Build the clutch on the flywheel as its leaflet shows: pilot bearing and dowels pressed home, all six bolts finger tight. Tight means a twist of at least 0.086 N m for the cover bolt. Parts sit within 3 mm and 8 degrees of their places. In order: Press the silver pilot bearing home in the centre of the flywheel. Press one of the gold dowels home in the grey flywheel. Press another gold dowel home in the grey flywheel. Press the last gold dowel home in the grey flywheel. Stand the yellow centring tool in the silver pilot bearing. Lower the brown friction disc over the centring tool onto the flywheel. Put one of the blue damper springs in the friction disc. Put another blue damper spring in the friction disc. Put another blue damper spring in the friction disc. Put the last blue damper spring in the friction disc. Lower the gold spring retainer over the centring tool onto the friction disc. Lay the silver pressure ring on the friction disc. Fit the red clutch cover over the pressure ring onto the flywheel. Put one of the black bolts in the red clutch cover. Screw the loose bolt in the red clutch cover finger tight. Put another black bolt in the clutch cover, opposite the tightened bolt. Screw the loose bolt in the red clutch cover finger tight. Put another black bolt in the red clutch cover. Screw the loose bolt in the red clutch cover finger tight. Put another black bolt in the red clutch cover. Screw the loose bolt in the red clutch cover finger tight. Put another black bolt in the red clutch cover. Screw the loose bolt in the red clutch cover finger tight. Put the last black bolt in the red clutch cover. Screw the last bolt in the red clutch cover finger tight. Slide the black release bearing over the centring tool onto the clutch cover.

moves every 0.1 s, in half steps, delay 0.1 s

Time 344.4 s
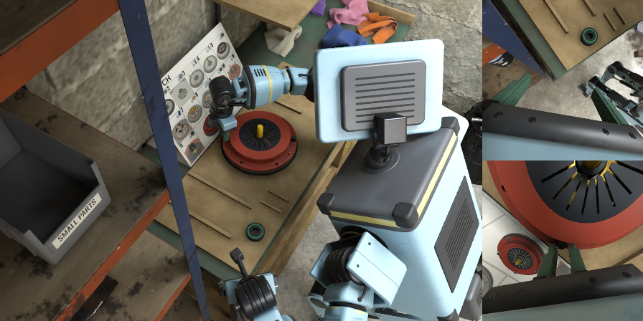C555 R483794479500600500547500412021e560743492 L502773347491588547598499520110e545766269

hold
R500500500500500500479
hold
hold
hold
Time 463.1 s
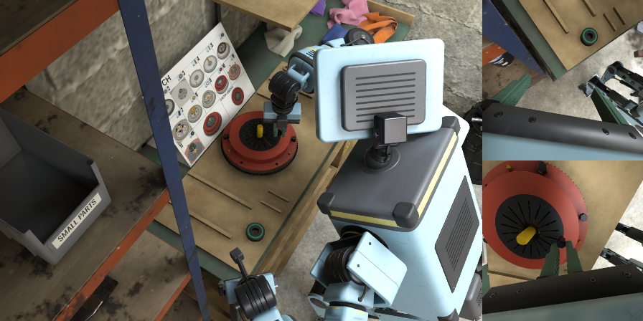C555 R527780469501600500600499496014e587733521 L502773347491588547598499520110e545766269

R422502439e429502433
R422500441e434500430
R424504451e442502430
R427508462
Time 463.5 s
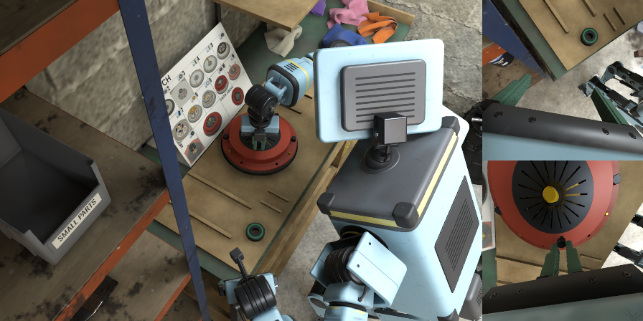C555 R510780457501600500600499496014e572733507 L502773347491588547598499520110e545766269

R438510476
R454512487
R475522497
R490528502
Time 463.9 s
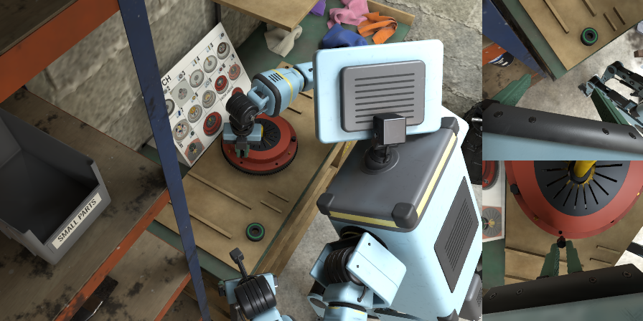C555 R498783452500600500600500496014e563735495 L502773347491588547598499520110e544767269

R498528502
R502524502
R502516502
hold
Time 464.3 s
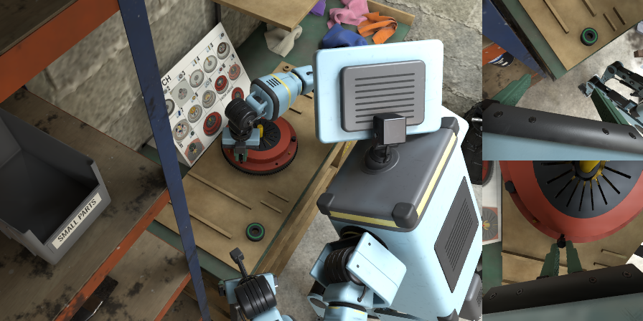C555 R498789452500600500600500496014e562738495 L502773347491588547598499520110e545767269

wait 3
R502500500
R502504500
R502506500
R500506500
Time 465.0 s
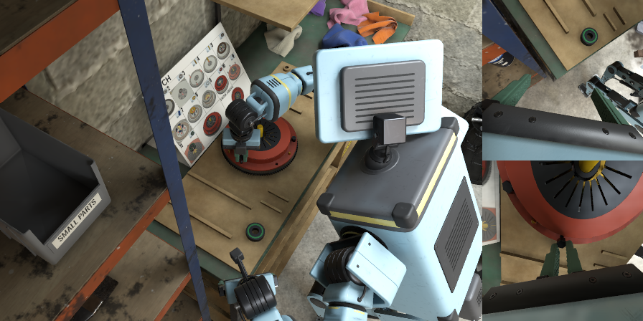C555 R498789452500600500600500496014e563738496 L502773347491588547598499520110e545767269

R500506500
R500506500
R500506500
R500506500
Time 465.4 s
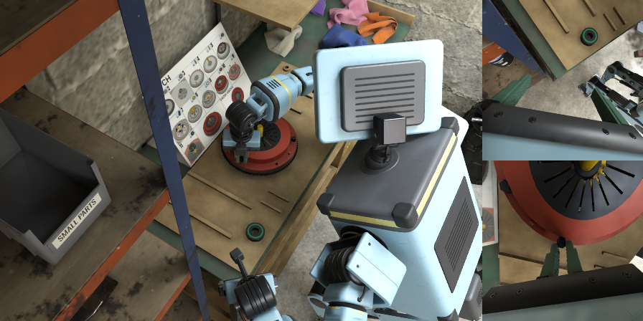C555 R499791452500600500600500496014e563739496 L502773347491588547598499520110e545767269

R500506500
R500506498
hold
hold
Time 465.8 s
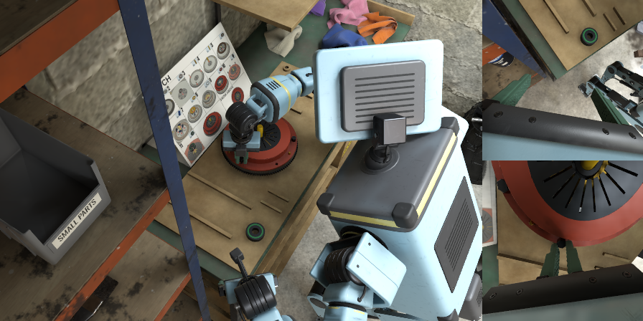C555 R498792452500600500600500496014e562740496 L502773347491588547598499520110e545767269

hold
R500504500
R502506500
R500508500
R500508500
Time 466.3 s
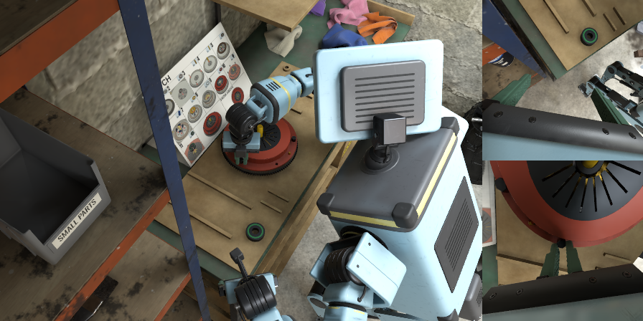C555 R498793452500600500600500496014e562740496 L502773347491588547598499520110e545767269

R502506500
R502506500
hold
hold
R502506498500506498500
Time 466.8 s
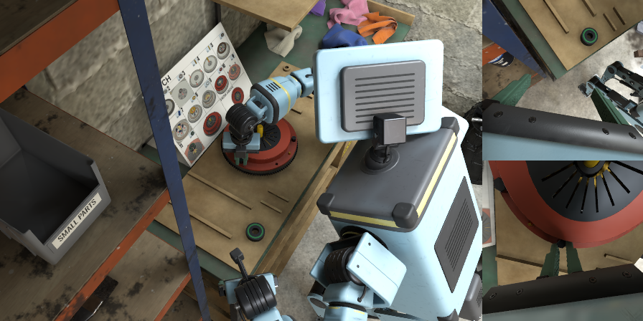C555 R498794452500600500600500496014e562740496 L502773347491588547598499520110e545767269

R502506498500514498500
R502506498500520500500
R502506500500524500500
R502506500500526498500
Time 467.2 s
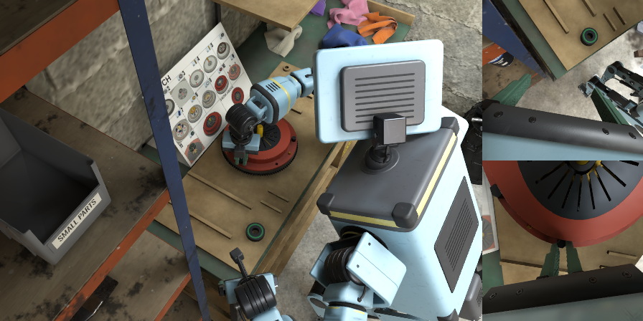C555 R498794452499600501599501486014e562740496 L502773347491588547598499520110e545767269

R502506500500528498500
R502506500500530498500
R502506500500534498500
R502506500500536498500
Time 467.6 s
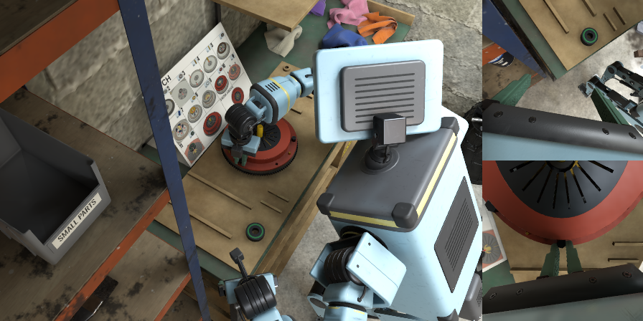C555 R498794453500600501594501465014e562740496 L502773347491588547598499520110e545767269

R500506500500536498500
R500506500500538498500
R500506500500538498500e499494496
R500506500500536498500
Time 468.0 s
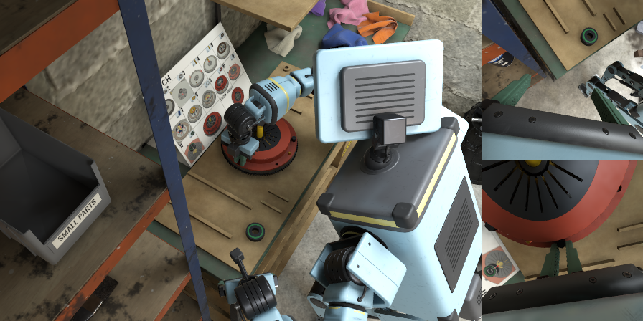C555 R497794453500600501581500441014e562739495 L502773347491588547598499520110e545767269

R502506500500534500500
R502506500500534500500
R502506502498530498500
R502506502500526498500
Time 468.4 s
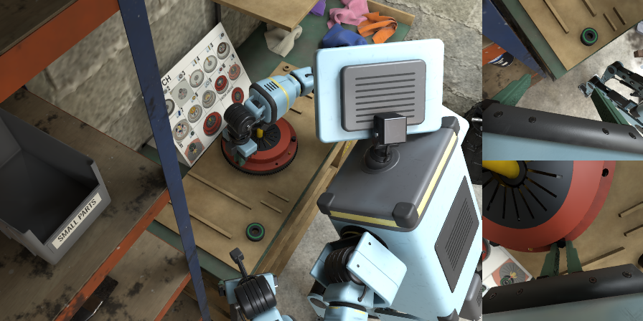C555 R497794453500600500564501423014e562738495 L502773347491588547598499520110e545766269

R502506500500524498500
R502506500500522498500
R502506500500520498500
hold
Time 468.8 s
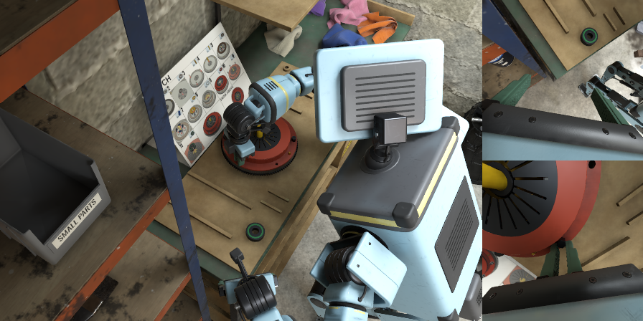C555 R497794454500600500550500413014e562738495 L502773347491588547598499520110e545766269

hold
hold
R502506500500500500515
R502506500500500500507
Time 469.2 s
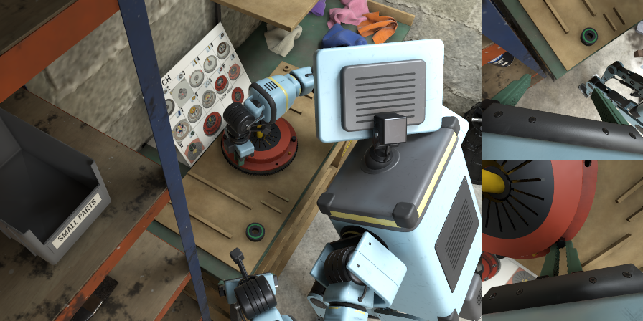C555 R497794454500600500547500412015e562738495 L502773347491588547598499520110e545766269

hold
hold
R502498500500486500500
R502498498500458500500
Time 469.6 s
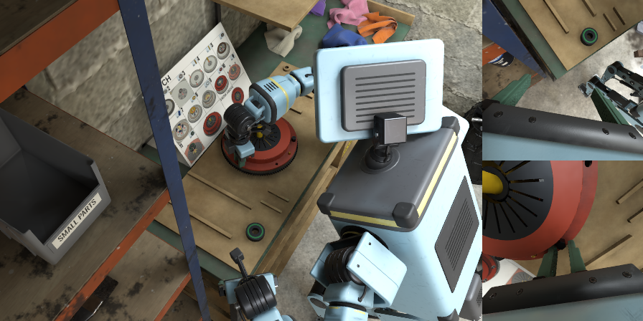C555 R497794454500600500548500412021e562738495 L502773347491588547598499520110e545766269

R501500496500436500500
R503502495500428500500
R504502497500428500500
R504500497500430500500
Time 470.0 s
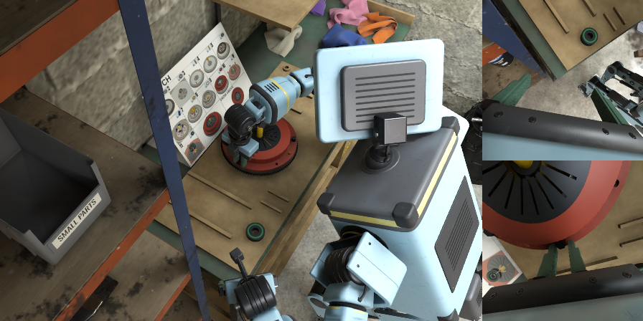C555 R497794453500600500582500443021e562739495 L502773347491588547598499520110e545766269

R504500497500430500500
R504500499500432500500
R504500501500446500500
hold
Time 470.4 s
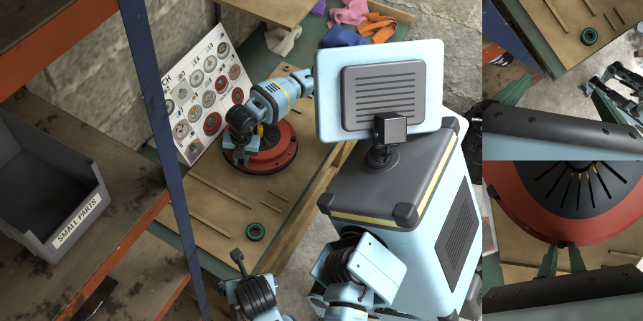C555 R498794452500600500600500490021e562741496 L502773347491588547598499520110e545766269

R500502500500494500500
hold
R500502500500500498479
R500500500
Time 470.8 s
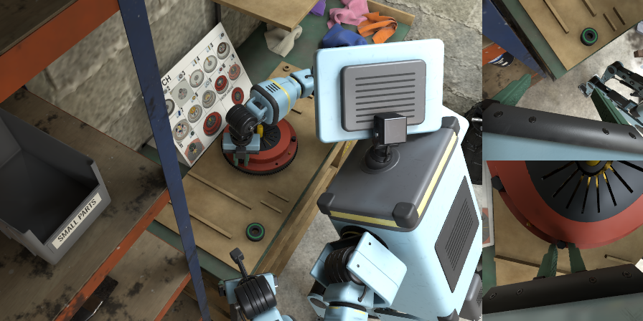C555 R498795452500600500600500497021e562741496 L502773347491588547598499520110e545766269

hold
hold
R500500500500516500500
R498500500500544500500e502488498
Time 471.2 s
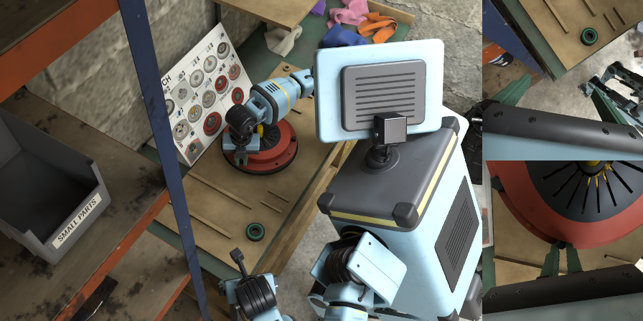C555 R498795452500600500600500496014e562742496 L502773347491588547598499520110e545766269

R496498501500564500500
R498498500500570500500
R498498500500572500500
R498498500500572500500
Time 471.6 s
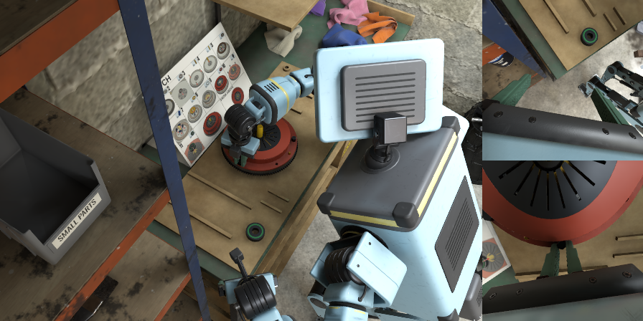C555 R497795453500600500587500451014e562740496 L502773347491588547598499520110e545766268

R498498502502570500500
R500498502502568500500
R500498502500552500500
R502498500500526500500
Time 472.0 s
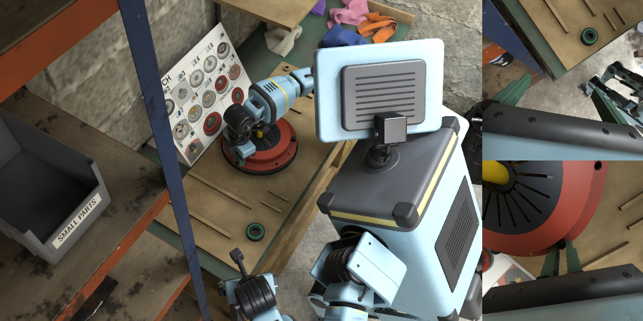C555 R497795454500600500553500415014e562739495 L502773347491588547598499520110e545766269

R502498500500508500515
R504498499500500500507
hold
hold
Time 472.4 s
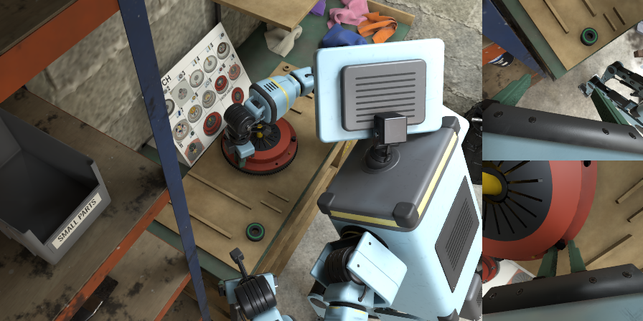C555 R497794454500600500547500412021e562738495 L502773347491588547598499520110e545766269

R500500498500484500500
R502500498500456500500
R503502495500436500500
R504502497500430500500
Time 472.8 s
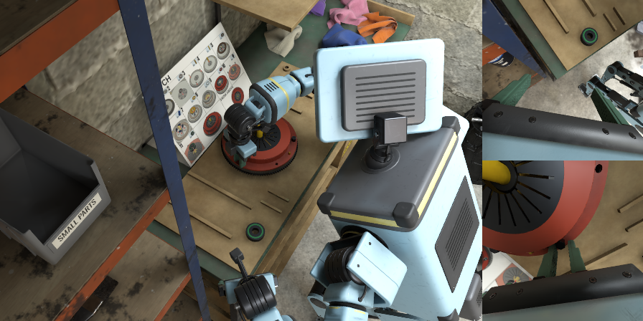C555 R497794453500600500564500423021e562739495 L502773347491588547598499520110e545766269

R504500497500428500500
R504498497500428500500
R504498499500430500500
R504500499500430500500e500498500
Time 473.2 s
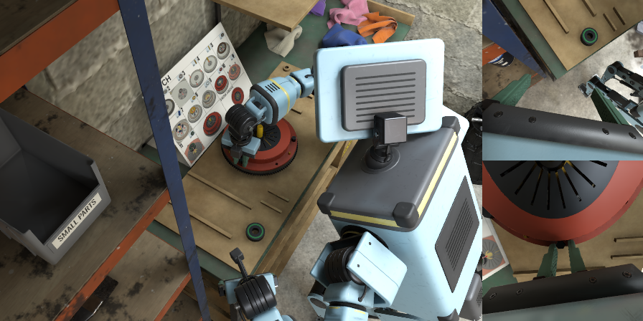C555 R498794452500600500594500467021e562740496 L502773347491588547598499520110e545766269

R504500499500446500500
R502500500
R500500502500494500500
hold
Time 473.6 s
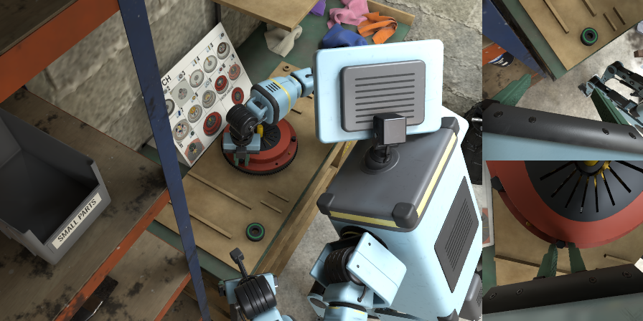C555 R499794452500600500600500497021e563740496 L502773347491588547598499520110e545767269

R500500500
R500500500500500500479
hold
R500500500
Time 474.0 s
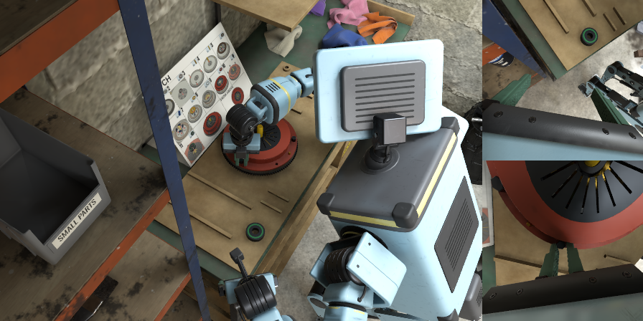C555 R498794452500600500600500497014e563740496 L502773347491588547598499520110e545767269

hold
R502500500500506498500
R500500500500530498500
R498500500502556500500
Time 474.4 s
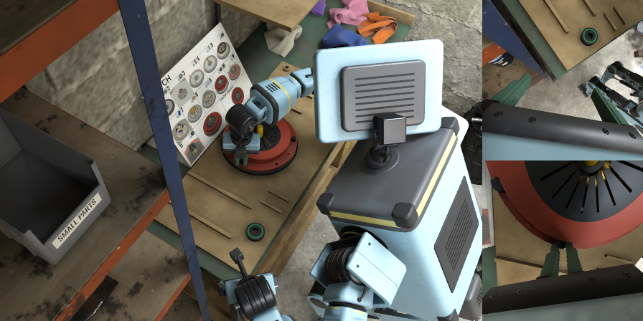C555 R498794452500600500600500493014e562740496 L502773347491588547598499520110e545767269

R498500500502570500500
R498500502500572500500
R498500502500572500500
R498500502500574498500
